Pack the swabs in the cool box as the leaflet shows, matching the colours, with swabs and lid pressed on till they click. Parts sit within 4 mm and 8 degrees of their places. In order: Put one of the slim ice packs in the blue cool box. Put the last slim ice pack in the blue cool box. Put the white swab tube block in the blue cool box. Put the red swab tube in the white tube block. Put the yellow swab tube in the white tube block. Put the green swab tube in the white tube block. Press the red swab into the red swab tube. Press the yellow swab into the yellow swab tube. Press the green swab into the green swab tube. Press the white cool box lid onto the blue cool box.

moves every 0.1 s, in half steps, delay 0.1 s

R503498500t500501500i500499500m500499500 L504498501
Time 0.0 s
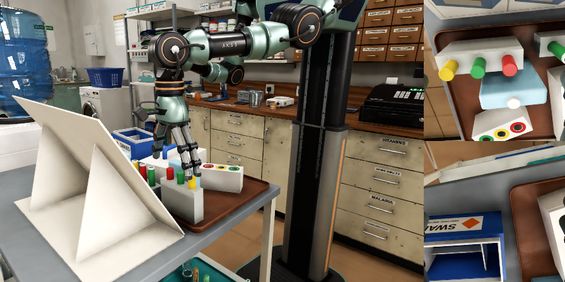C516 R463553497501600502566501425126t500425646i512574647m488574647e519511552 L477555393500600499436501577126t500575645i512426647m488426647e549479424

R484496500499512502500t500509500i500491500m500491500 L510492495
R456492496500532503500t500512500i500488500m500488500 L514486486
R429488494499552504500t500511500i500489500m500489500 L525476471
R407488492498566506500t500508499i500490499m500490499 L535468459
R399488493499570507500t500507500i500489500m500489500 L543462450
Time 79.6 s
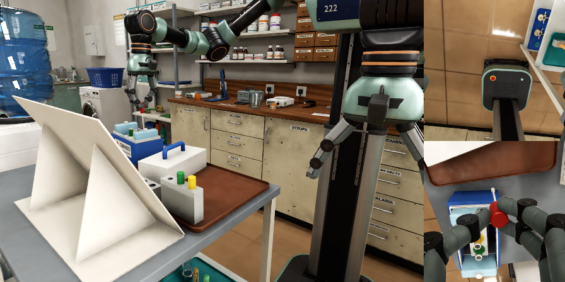C516 R444531467499600496428496430004t500489645i512511646m488510646e501484522 L554543340500600499420501560126t500575645i512426647m488426647e609488396

R468488602
R468492596
R477510573500502500500
R489526543
R497522519
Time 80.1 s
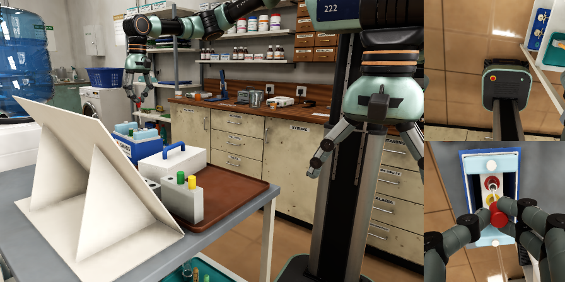C516 R436531490499600496427497432004t500489645i512511646m488510646e498465541 L554542340500600499420501560126t500575645i512426647m488426647e609488395

hold
hold
hold
hold
hold
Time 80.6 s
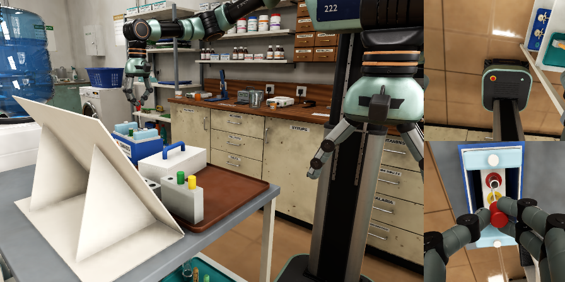C516 R435533491499600496427497432004t500489645i512511646m488510646e498466541 L554543340500600499420501560126t500575645i512426647m488426647e609488395

R505504497497500503500
R506512492496500505500
R505520497
R504526501
R502536501
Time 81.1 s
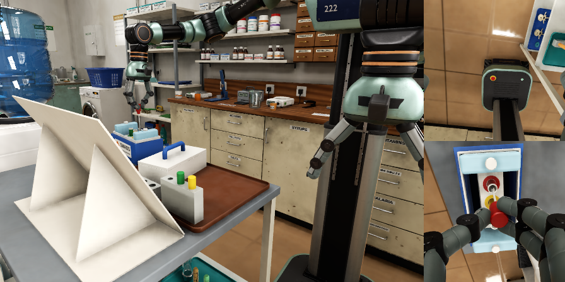C516 R435537490497600494427494432004t500489645i512511646m488510646e499467542 L554543340500600499420501560126t500575645i512426647m488426647e609488395

R502546501
R503550500
R504544501
R504532501
R504520501
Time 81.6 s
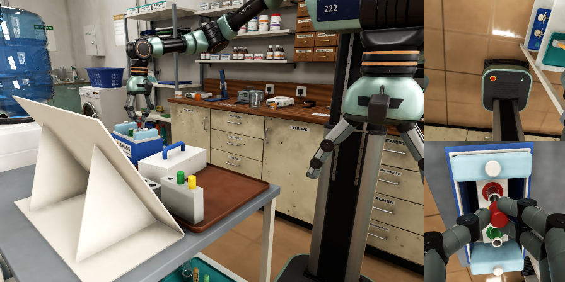C516 R435549490498600494427494432004t500489645i512511646m488510646e502476537 L553543340500600499420501560126t500575645i512426647m488426647e609488395

hold
hold
hold
R504500501
R504504501
R504506501
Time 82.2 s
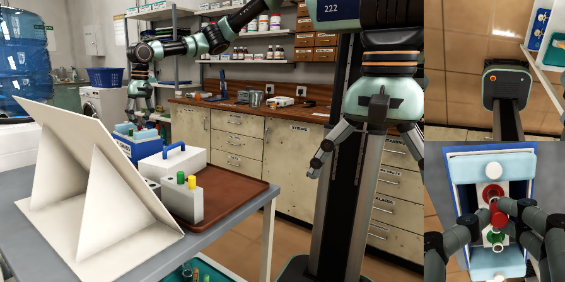C516 R435551490497600494427494432004t500489645i512511646m488510646e503478536 L554543340500600499420501560126t500575645i512426647m488426647e609488395

R504508498
R504512498
R504512501
R503512503
R504514501
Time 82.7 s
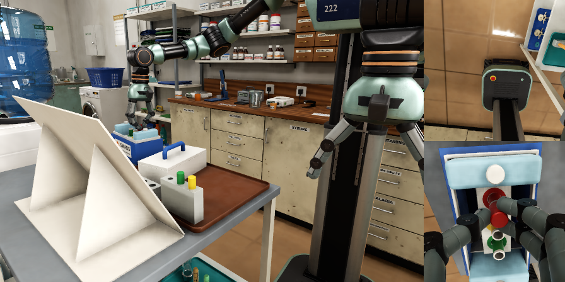C516 R435555490497600494427494432004t500489644i512511646m488510646e504480534 L554543340500600499420501560126t500575645i512426647m488426647e609488395

R504512501
R504510501500500500500
R503502503
R503492503
R504480501
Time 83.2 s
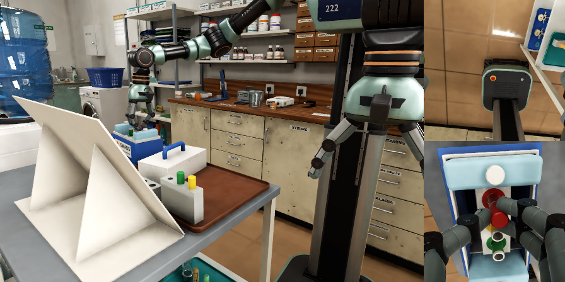C516 R435555490496600494427493432003t500490644i512511646m488510646e504481534 L554543340500600499420501560126t500575645i512426647m488426647e609488395

R504472501
R506478502
hold
hold
hold
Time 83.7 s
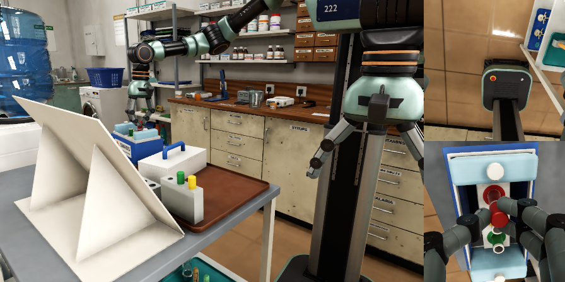C516 R435551490497600494427494432004t500489644i512511646m488510646e503478536 L554542340500600499420501560126t500575645i512426647m488426647e609488395

hold
hold
Rt500511495i500489495
hold
R503506500
R503518500t500509496i500491496m500492497
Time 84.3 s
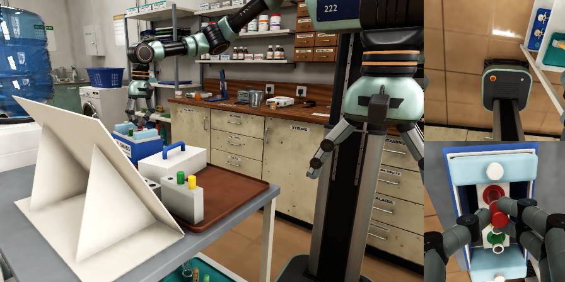C516 R435552490497600494427494432004t500489644i512510646m488510646e503478536 L554543340500600499420501560126t500575645i512426647m488426647e609488395

R504516498t500504499i500497499m500497499
Rt500499500i500501500m500501500
R503498500t500498500i500502500m500502500
Rt500497500i500503500m500503500
Rt500496500i500504500m500505500
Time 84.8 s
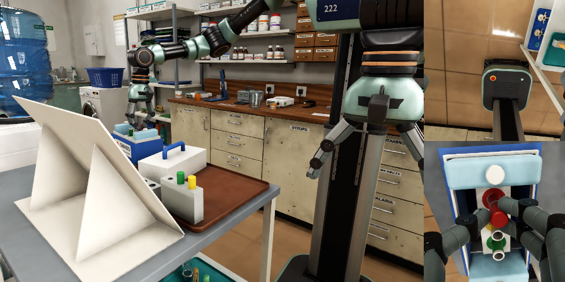C516 R435555490497600494427494432007t500488645i512512646m488511646e504480534 L554543340500600499420501560126t500575645i512426647m488426647e609488395

Rt500491500i500510500m500512500
Ri500511500m500512500
Rt500494500i500507500m500508500
Ri500502500m500502500
hold
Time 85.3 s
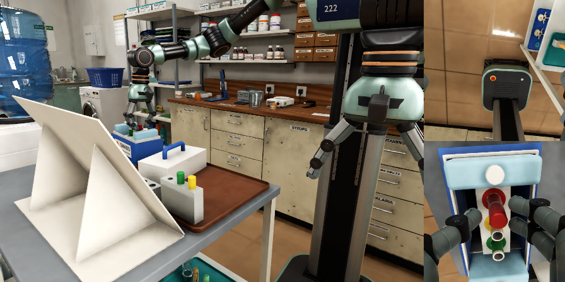C516 R435555490497600494427494432027t500479645i512522646m488523646e504481534 L554543340500600499420501560126t500575645i512426647m488426647e609488395

hold
R504468498
R509442489t500494500i500505500m500505500
R525450461t500489500i500510500m500510500
R544476430500498500500
R548492410
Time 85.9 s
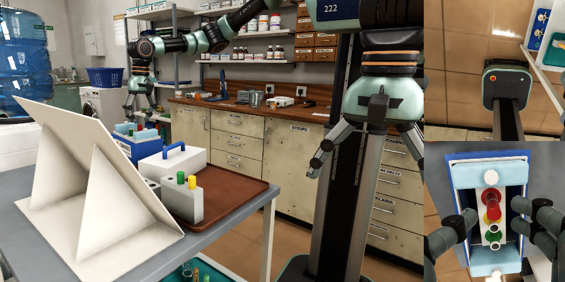C516 R437547486497600494427494432036t500473645i512526646m488526646e503477537 L554542340500600499420501560126t500575645i512426647m488426647e609488395

R547498401501498498500
R548504404501496498500
R550508404
R549504408
R551500407500498500500
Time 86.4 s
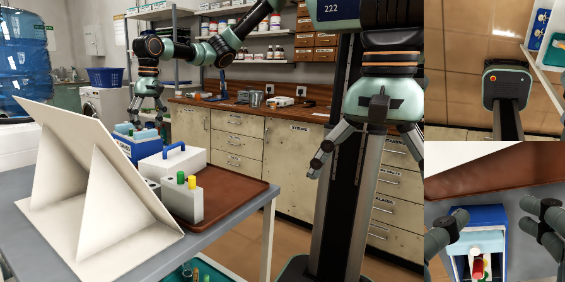C516 R450548461498600495429495430048t500467645i512532646m488532646e508492520 L553543340500600499420501560126t500575645i512426647m488426647e609488395

R551500407
R551502407500496500500
R551502407
R551500407502498501500
R550498404502498501500
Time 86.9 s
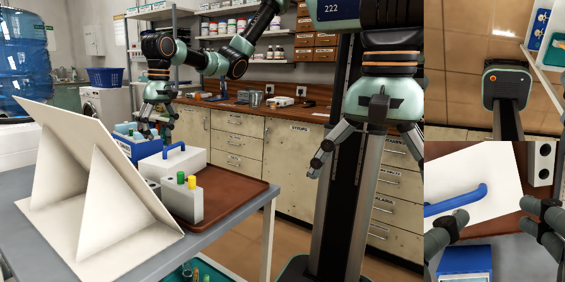C516 R462549437498600495430495429048t500467645i512532646m488532646e517501498 L554543340500600499420501560126t500575645i512426647m488426647e609488396

R549496402500496500500
R549496402
R550494404500498500500
R551492407500498500500
R553488403500498500500
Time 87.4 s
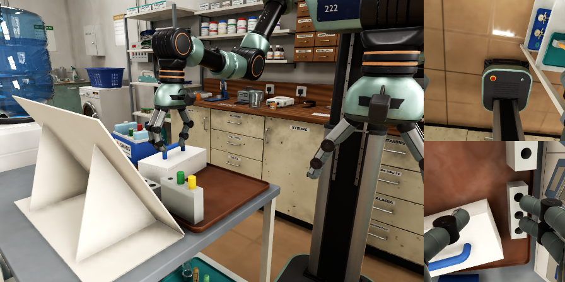C516 R475548411498600496432496427048t500467645i512532646m488532646e527501474 L554543340500600499420501560126t500575645i512426647m488426647e609488396

R552490405500498500500
R548494410500496500500
R536510430
R521522460
R510518485
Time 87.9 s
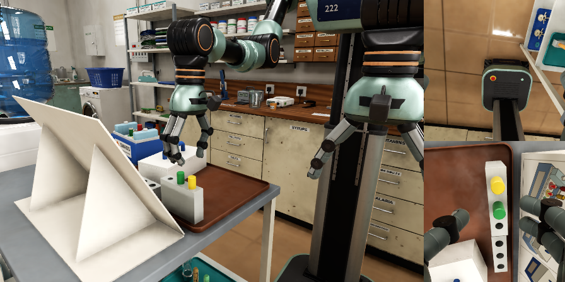C516 R487548387499600496434496425048t500467645i512532646m488532646e534492455 L554543340500600499420501560126t500575645i512426647m488426647e609488396

R504504498
hold
hold
hold
hold
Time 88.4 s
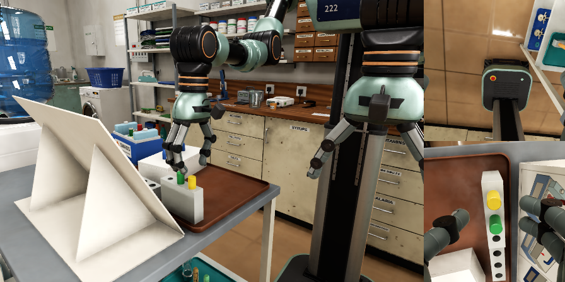C516 R488551385499600496434496425048t500467645i512532646m488532646e534491453 L554543340500600499420501560126t500575645i512426647m488426647e609488396

R500500503
hold
hold
hold
R503516503t500508500i500492500m500492500
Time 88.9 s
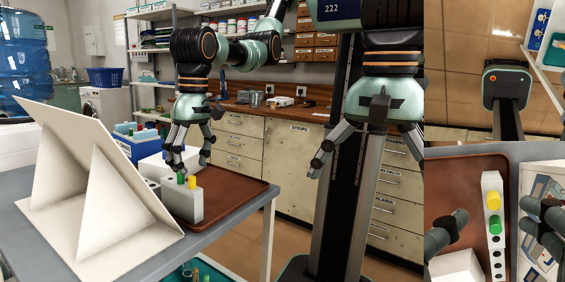C516 R488551385499600496434496425048t500467645i512532646m488532646e534491453 L554543340500600499420501560126t500575645i512426647m488426647e609488396

R504534501t500501500i500499500m500499500
R504540501t500506499i500495499m500495499
R503532500t500504500i500496500m500496500
R502520501
Rt500503501
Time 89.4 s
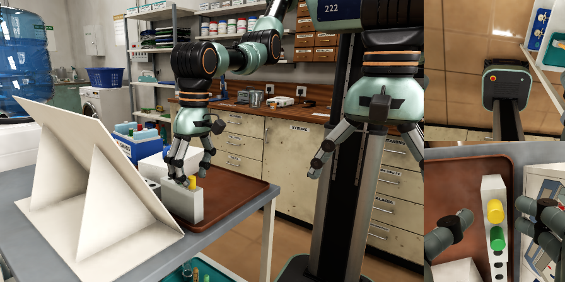C516 R489559385499600496434496425038t500472645i512527646m488527646e534490453 L554543340500600499420501560126t500575645i512426647m488426647e609488396

Rt500501501i500500501m500499501
R503496503t500504499i500497499m500497499
Rt500503500i500497500m500497500
Rt500505500i500495500m500495500
hold
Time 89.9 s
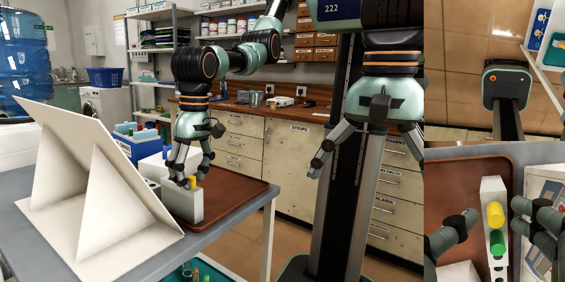C516 R489560385499600496434496425029t500477645i512523646m488523646e533490453 L554543340500600499420501560126t500575645i512426647m488426647e609488396

Rt500504500i500496500m500496500
Rt500505500i500496500m500495500
Ri500496500m500495500
Rt500504500i500496500m500496500
Rt500505500i500496500m500495500
